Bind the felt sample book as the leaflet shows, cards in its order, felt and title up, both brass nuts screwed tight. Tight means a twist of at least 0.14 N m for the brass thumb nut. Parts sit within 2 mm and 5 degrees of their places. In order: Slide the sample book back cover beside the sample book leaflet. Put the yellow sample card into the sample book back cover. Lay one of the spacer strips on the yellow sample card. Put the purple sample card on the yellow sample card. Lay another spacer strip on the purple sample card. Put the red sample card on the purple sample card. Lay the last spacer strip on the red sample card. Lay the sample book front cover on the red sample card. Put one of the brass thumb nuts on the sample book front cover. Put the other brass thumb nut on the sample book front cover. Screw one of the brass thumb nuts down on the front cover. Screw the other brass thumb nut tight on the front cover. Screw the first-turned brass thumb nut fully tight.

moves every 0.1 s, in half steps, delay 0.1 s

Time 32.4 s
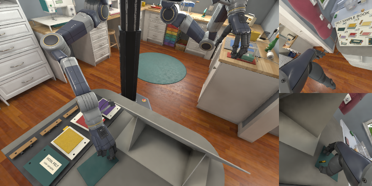C543 R474646307486598485574500433048t515516625i524579626m506578625r490541564l479539558e414568387 L604558386500600500480500598096t515512623i521394624m504394625r487393622l472396602e616572449

R496496501l500500501
R487490495505500497500
R479486484507500493500
R478488465512502488500
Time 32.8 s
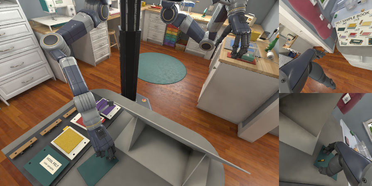C543 R471645305488599487574500432050t515514625i524579626m506579625r490541566l479539559e414569388 L604558386500600500480500598096t515512623i521394624m504394625r487393622l472396602e616572449

R484492454513502486500
R490494453512502488500
R496498467507502493500
R501500486503500496500
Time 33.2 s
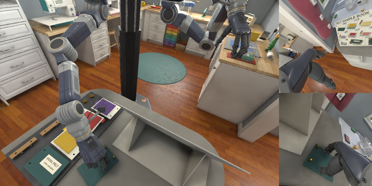C543 R469644296497600497573500431050t515514625i524579626m506580625r490541566l479539559e424571384 L604558386500600500480500598096t515512623i521394624m504394625r487393622l472396602e616572449

R498500500
R497500504
hold
R500500502
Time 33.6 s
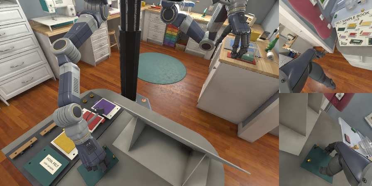C543 R469645296497600497573500431050t515514625i524579626m506580625r490541566l479539559e425571384 L604558386500600500480500598096t515512623i521394624m504394625r487393622l472396602e616572449

hold
hold
hold
R499500504t500493500i500507500m500507500
Rt500484500i500516500m500516500
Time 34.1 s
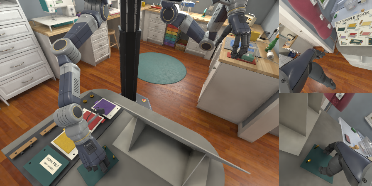C543 R470645296497600497573500431053t515513625i524581626m506581625r490541566l479539559e425571384 L604558386500600500480500598096t515512623i521394624m504394625r487393622l472396602e616572449

R499504504t500482500i500517500m500517500
R499506504
R499510504
R499510504
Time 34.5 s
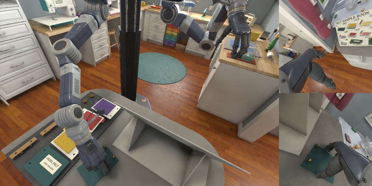C543 R469647296497600497573500431087t515495625i524598626m506598625r490541566l479539559e426572384 L604558386500600500480500598096t515512623i521394624m504394625r487393622l472396602e616572449

R499508504m500501500
R500506502
hold
hold
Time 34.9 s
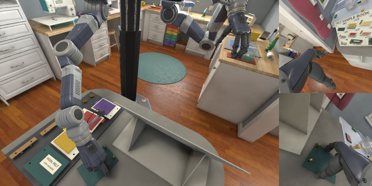C543 R470648296497600497573500431088t515495625i524598626m506598625r490541566l479539559e427573384 L604558387500600500480500598096t515512623i521394624m504394625r487393622l472396602e616572449

Rt500501500i500500499
hold
Rt500504500i500497500m500496500
Rt500512500i500489500m500488500
Rt500512500i500486500
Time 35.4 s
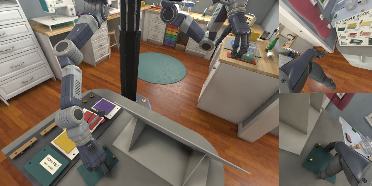C543 R470648296497600497573500431088t515495624i524598625m506598625r490541566l479539559e427573384 L604558386500600500480500598096t515512623i521394624m504394625r487393622l472396602e616572449

Rt500512500i500487500m500497500
Rt500512500i500499500m500503500
Rt501504501i499497501m500499500
Rt501509501i499494501m500495500r500500498l500501498
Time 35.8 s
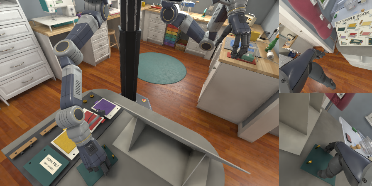C543 R470648296497600497573500431072t514504624i524589625m507593626r490541566l479539559e427573384 L604558386500600500480500598096t515512623i521394624m504394625r487393622l472396602e616572449

Rt501510500i499492500m500492499l500500498
R497502504t501506501i500497501m500497500
R497498504t501495501i500505501m500504500r500500501l500500501
R495484503t501487500i500511500m500509500r500500502l500500502
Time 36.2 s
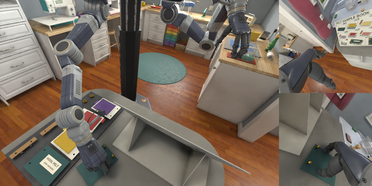C543 R470647296497600497573500431066t515508625i524587626m506590625r490541564l479539558e427573384 L604558386500600500480500598096t515512623i521394624m504394625r487393622l472396602e616572449

R499466508t500485499i500511499e478480500
R512454523500502498500t500492499e463474503
R527456540503502496500e458478506
R534470547505500495500e466486508
